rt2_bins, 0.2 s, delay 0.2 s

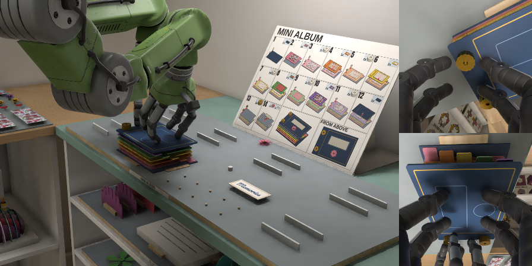R 400 62 884, 1 37 -93, -100 2 0, 37, tips 19 -26 146, 18 26 147, -18 26 147, -18 -26 147. L 421 181 881, -6 3 -100, -48 -88 0, 32, tips 18 24 147, 18 -24 147, -18 -23 147, -18 23 147. Base. Camera -225 -936 1277, 55 77 -32, 81 -58 1

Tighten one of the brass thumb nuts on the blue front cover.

0 128 128 128 128 128 128 174 128 128 128 128 128 128 128 128 128 128 128 128 129 123 127 128 128 206 190 128 128 128 128 128 128 128 128 128 128 128 128 128 128 128
